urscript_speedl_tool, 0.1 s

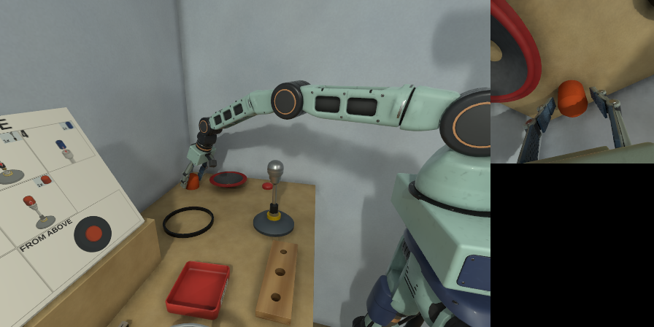R -233 420 925, -38 89 26, -56 1 -83, 82. Base. Camera 455, 0 35 94, 100 1 0

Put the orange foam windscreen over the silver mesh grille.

speedl(in_tool([0.000, 0.000, 0.000, 0.00, 0.00, 0.00]), a=5)
rq_move(126)
set_base([0.000, 0.000, 0.00])
